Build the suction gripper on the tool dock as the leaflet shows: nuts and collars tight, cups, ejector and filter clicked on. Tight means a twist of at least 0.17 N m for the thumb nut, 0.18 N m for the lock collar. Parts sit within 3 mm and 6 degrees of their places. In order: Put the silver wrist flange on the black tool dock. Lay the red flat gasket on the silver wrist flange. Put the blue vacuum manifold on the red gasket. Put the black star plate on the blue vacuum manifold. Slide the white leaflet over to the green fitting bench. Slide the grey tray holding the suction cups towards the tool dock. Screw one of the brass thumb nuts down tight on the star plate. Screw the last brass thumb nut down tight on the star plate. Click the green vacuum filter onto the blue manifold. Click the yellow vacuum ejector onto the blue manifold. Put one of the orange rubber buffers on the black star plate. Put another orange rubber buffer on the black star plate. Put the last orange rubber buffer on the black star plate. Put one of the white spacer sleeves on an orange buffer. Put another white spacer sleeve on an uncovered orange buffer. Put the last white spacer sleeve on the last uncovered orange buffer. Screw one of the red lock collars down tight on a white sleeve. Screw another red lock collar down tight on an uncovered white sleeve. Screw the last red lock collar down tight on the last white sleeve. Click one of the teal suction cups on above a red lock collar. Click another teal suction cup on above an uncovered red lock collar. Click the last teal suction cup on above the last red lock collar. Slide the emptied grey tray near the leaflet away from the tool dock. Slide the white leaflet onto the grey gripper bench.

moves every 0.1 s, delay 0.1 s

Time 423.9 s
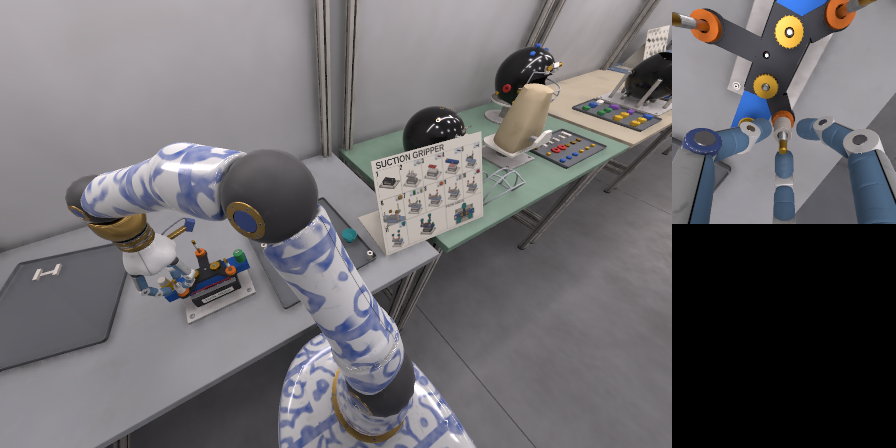C547 R407632326498600499543500410027t500478647i519511646m481511646e482547302 E470547

hold
R500489500
R501479502
R506477511
R512480522500501500500
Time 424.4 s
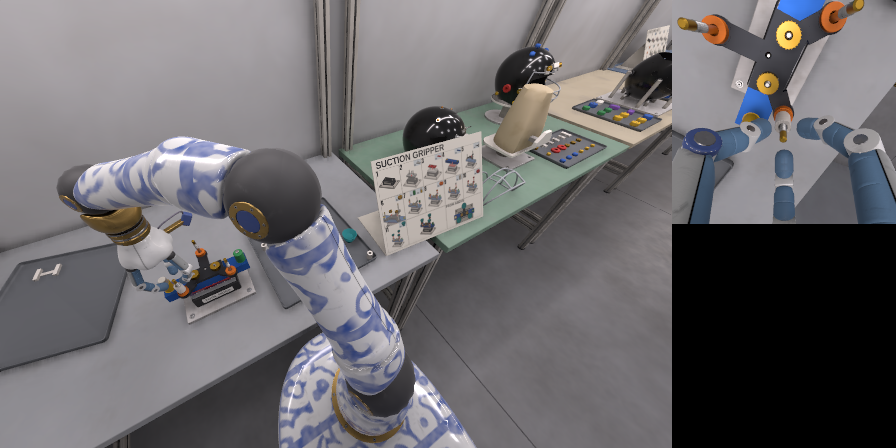C547 R407627327498600499543500410027t500478647i519511646m481511646e483547301 E470547

R519489530500502500500
R523497533500502500500
R524500535
R523500534500502499500e506500504
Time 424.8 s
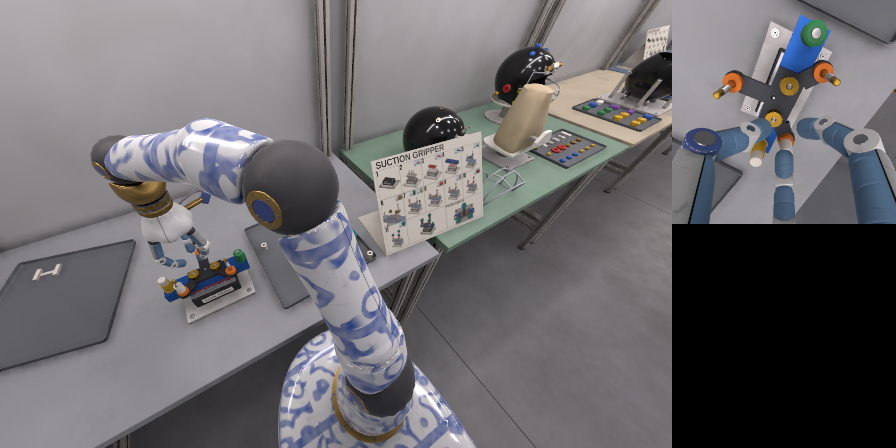C547 R416623340498600499541500409027t500478647i519511646m481511646e488545303 E470547

R523501533
R523502533501502500500
R523505534501502500500
R522508533500503500500
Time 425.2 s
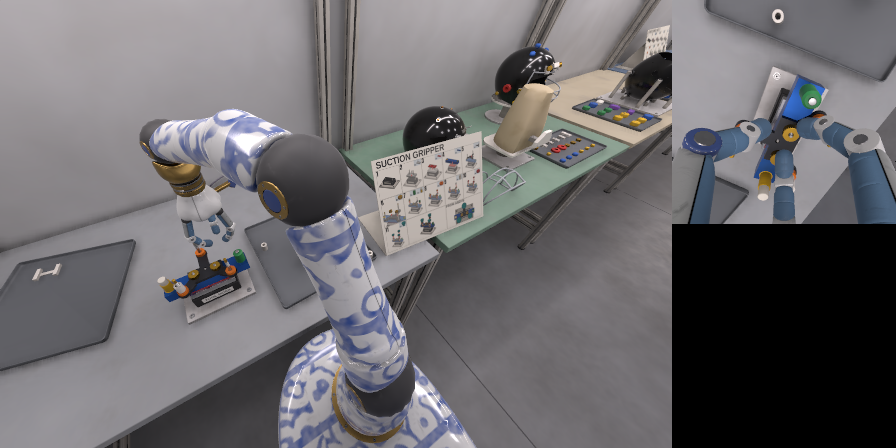C547 R426623355498600499539500408027t500478647i519511646m481511646e491546306 E470547

R520513531500503500500
R520518530
R518523527501502500500
R516527524501503500500
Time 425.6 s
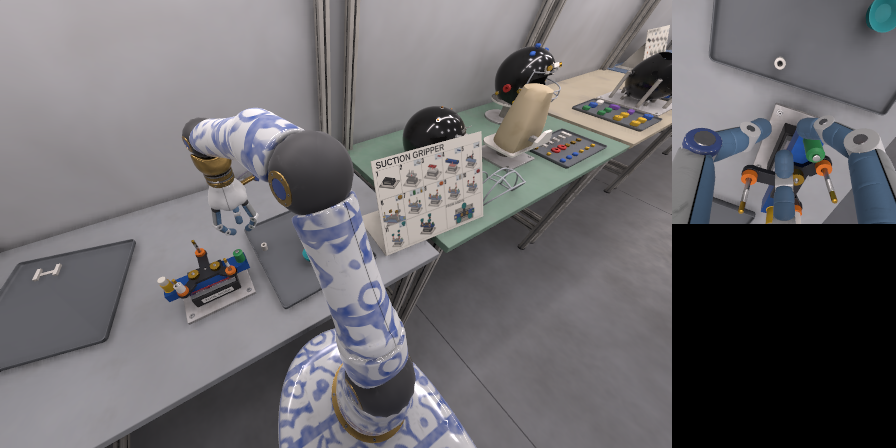C547 R435630368498600499536500407027t500478647i519511646m481511646e492548312 E470547

R513531519
R510535515500502500500
R506538511
R503538506
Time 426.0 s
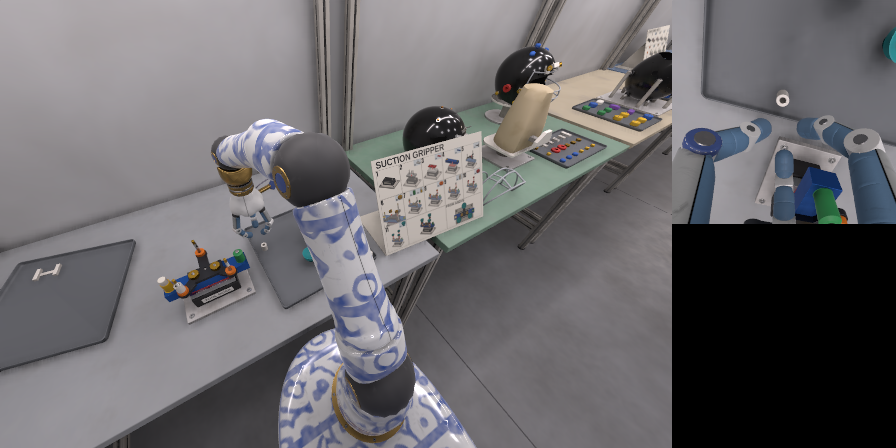C547 R440645376498600499532500405028t500478647i519511646m481511646e491551319 E470547

R501529502
R501518500501500500500
R501508500
hold
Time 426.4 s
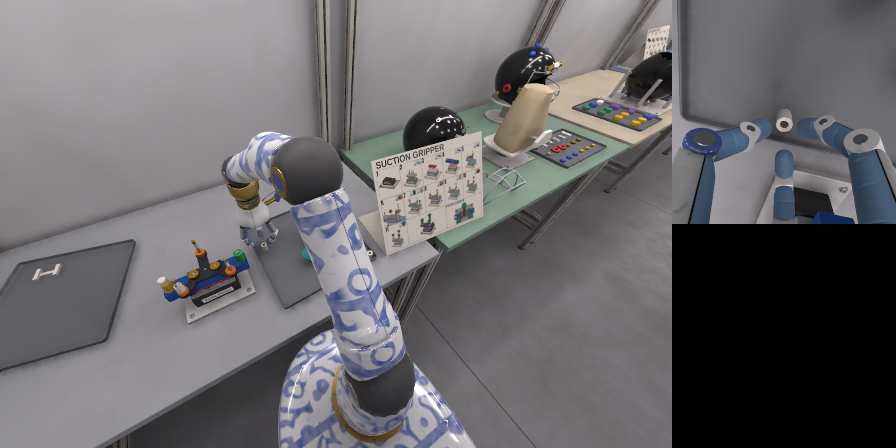C547 R441656377499600499532500405028t500478647i519511646m481511646e490555323 E470547

hold
hold
R500502500
R500505500
R500508500i499500500
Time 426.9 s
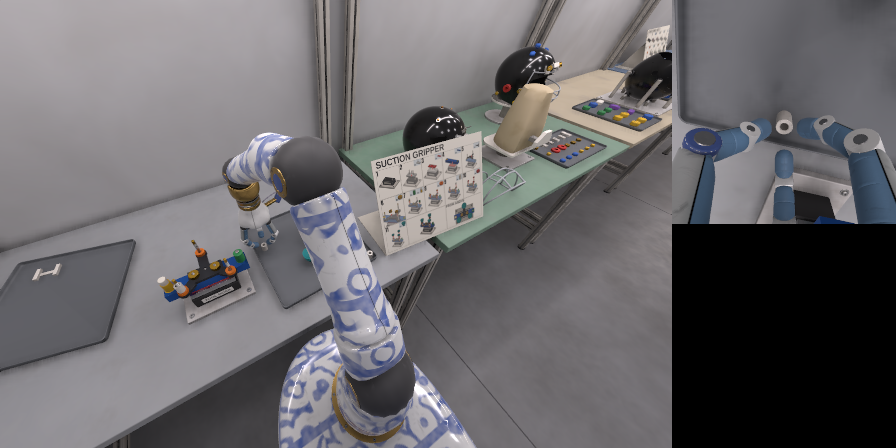C547 R441657378498600500532500405028t500478647i519511646m481511646e489555323 E470547

R500510500
R500510500
R500509500
R500507500
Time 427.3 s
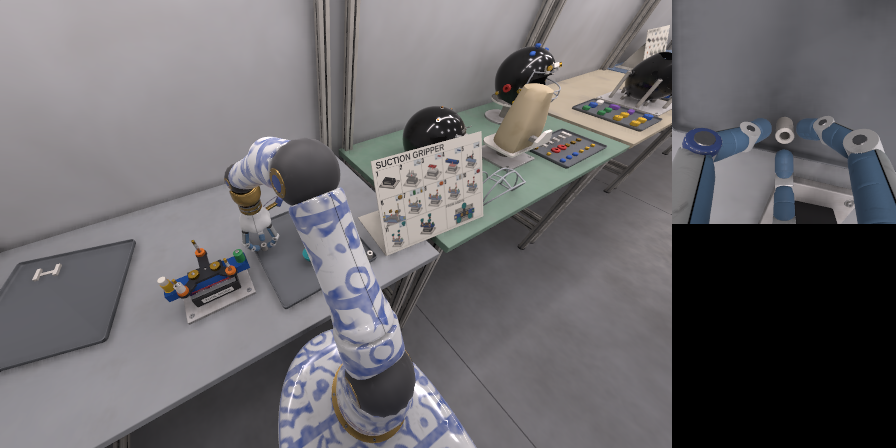C547 R441661377498600500532500405027t500478647i518511646m481511646e488557325 E470547

R500505500
hold
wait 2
Rt500505500i496498500m504498500
hold
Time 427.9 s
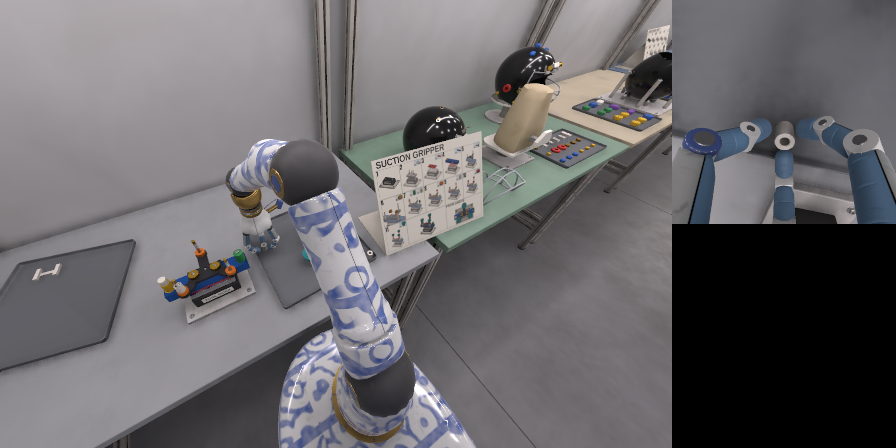C547 R441663377498600500532500405027t500478647i518511646m481511646e488557325 E470547

Rt500505500i496498500m504498500
Rt500501500i499499500m501499500
Rt500504499i495497498m505497498
Rt500501500i499499500m501499500
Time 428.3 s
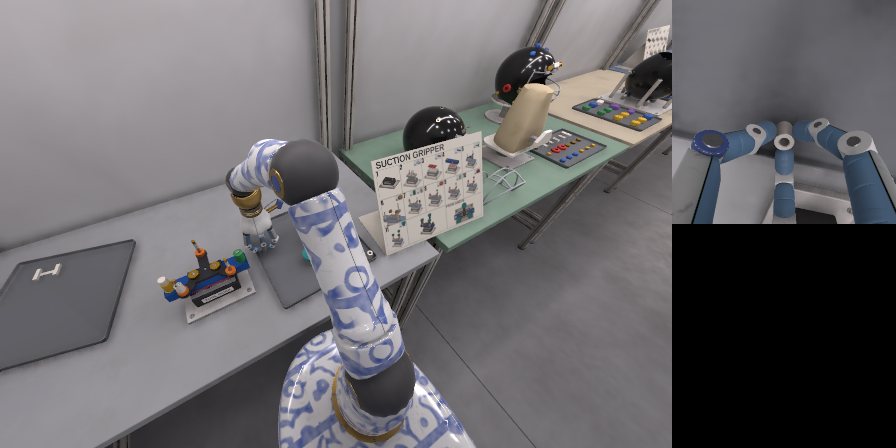C547 R441663378498600500532500405018t500484647i515509646m485509646e488557325 E470547

Rt500502499i498498499m503498499
Rt500505498i494496497m506496497
Rt500508496i490494494m510494494
Ri490495495m509495495
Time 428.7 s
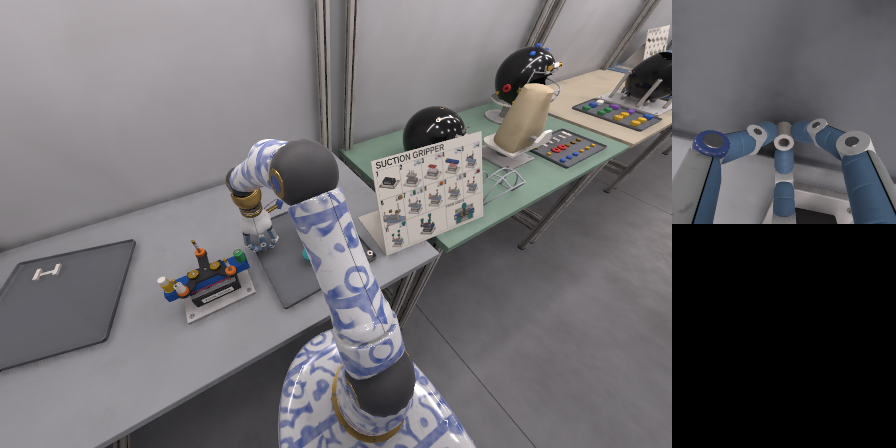C547 R441663378498600500532500405015t500485646i513508646m487508646e488557325 E470547

hold
hold
hold
R500499500
R501498500
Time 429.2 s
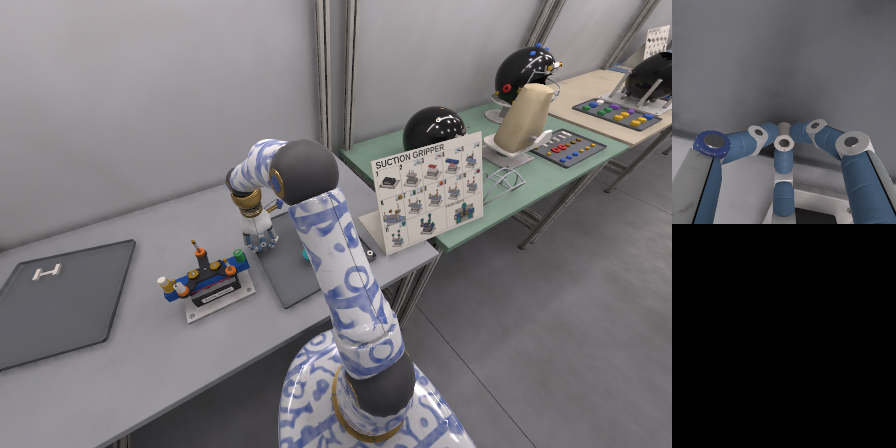C547 R441663378498600500532500405013t500486646i513507645m487507645e488557325 E470547

R501496500
R500495500
R500490500
R499483500
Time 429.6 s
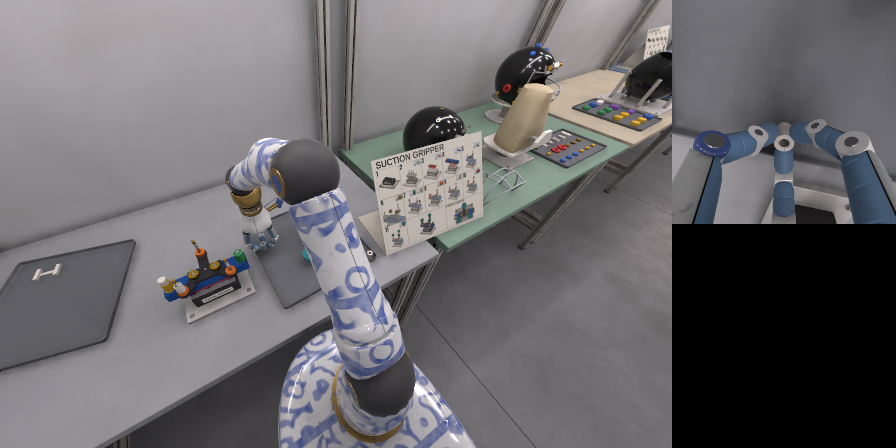C547 R441661378498600500532500405013t500486646i513507645m487507645e488557325 E470547

R499474499
R498466498500499500500
R496461497500498500500
R495460496499497500500
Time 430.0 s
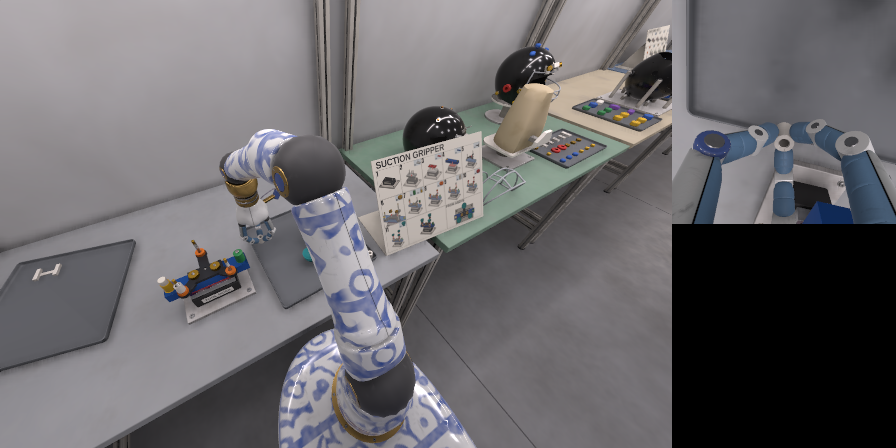C547 R440651377498600500533501406013t500486646i513507645m487507645e491553321 E470547

R493462494499497500500
R489464492500497499500
R484465489500497499500
R481469486500497500500
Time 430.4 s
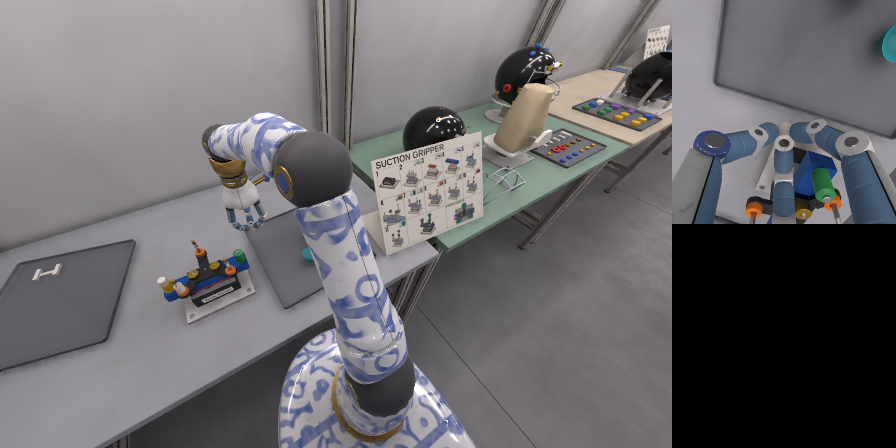C547 R437634375498600500537501407013t500486646i513507645m487507645e492550317 E470547

R477476484499497500500
R472483481499497500500
R469491480500497500500
R467494478500498500500e482505495
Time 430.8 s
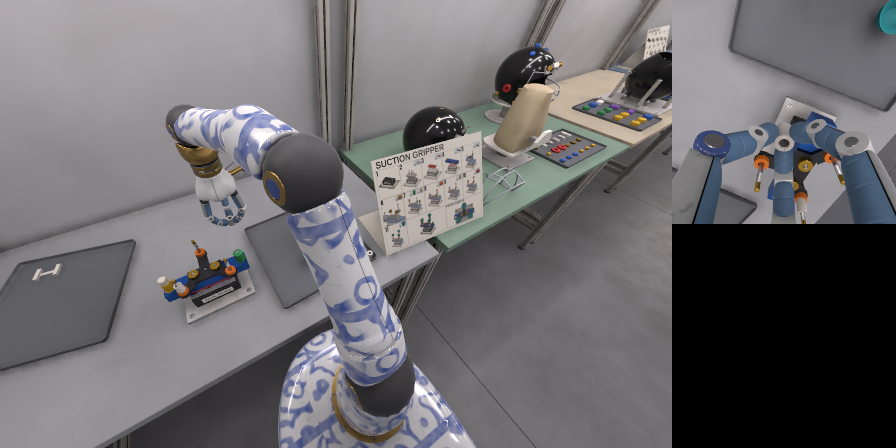C547 R427623368499600500541500409013t500486646i513507645m487507645e489550315 E470547

R467497478m509497496
R466500478500499500500
R472504482
R481505488
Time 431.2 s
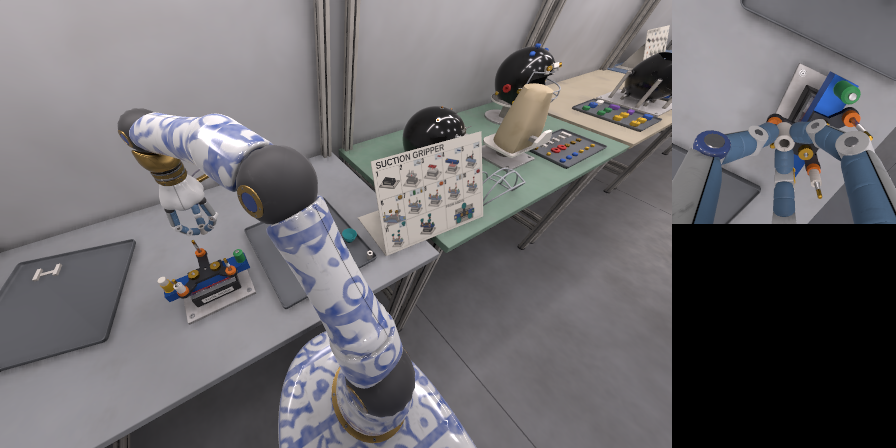C547 R412621358499600500543500410013t500486645i513507645m487508645e480553313 E470547

R490504494
hold
R499500499
hold
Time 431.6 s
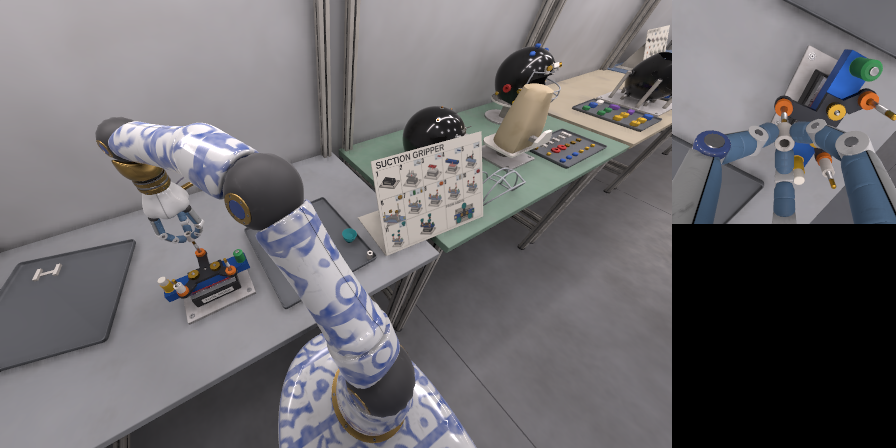C547 R406623354499600500543500410013t500486645i513507645m487508645e477555313 E470547

hold
R501501501
R502503501
R501504500i490496495
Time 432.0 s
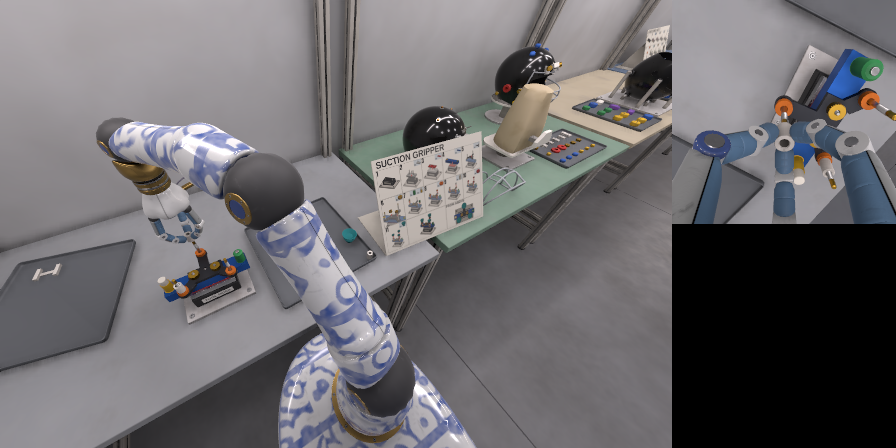C547 R407623355499600500543500410013t500486645i513507645m487508645e477555313 E470547

R500504500
R500505500
R501505501
R501506501
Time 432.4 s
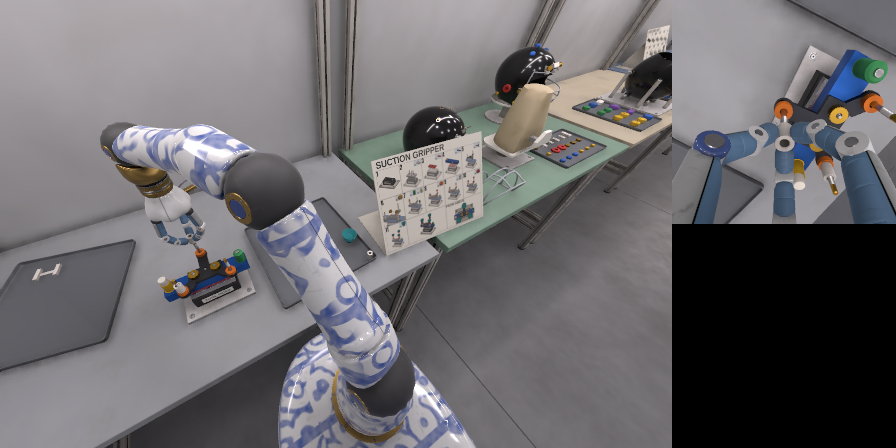C547 R407625355499600500543500410013t500486645i513507645m487508645e477555313 E470547

R501507500
R500508500t500504498m509496496
R500509500
R500509500
